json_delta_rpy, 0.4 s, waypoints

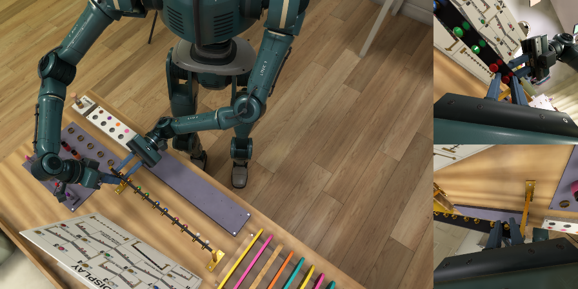R 481 -226 118, -26 54 -80, -43 -81 -40, 17. L 453 -209 114, 88 -48 0, -39 -71 59, 22. Base. Camera 808 174 1037, -47 -10 -88, -16 99 -3

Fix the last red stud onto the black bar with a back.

{"right": {"position": {"x": 7.5, "y": -17.7, "z": 23.6}}, "left": {"position": {"x": -31.6, "y": 19.2, "z": 1.3}}, "base": {"forward": -0.1, "left": -0.1, "turn_left": 0.0}}
